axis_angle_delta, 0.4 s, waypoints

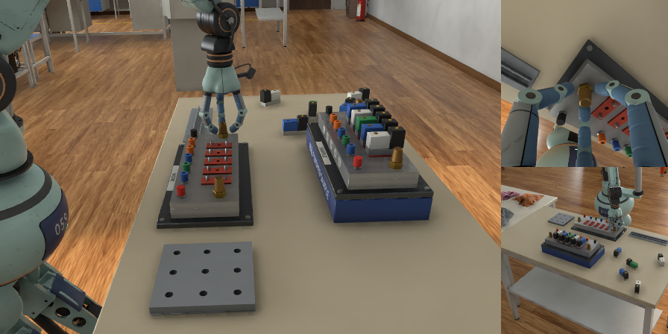R 398 231 895, 0 -1 -100, 7 -100 1, 33, tips 0 -25 146, 22 13 146, -21 12 146. Base. Camera 381 -812 1294, 7 89 -44, 100 -9 -2

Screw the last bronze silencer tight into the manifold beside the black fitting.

position: 0.0 -0.1 -0.3; rotation: 0.01 0.01 1.00 47.1; gripper: 3.5; thumb: 0.0 -0.1 0.0; index: 0.0 0.0 0.0; middle: -0.1 0.0 0.0
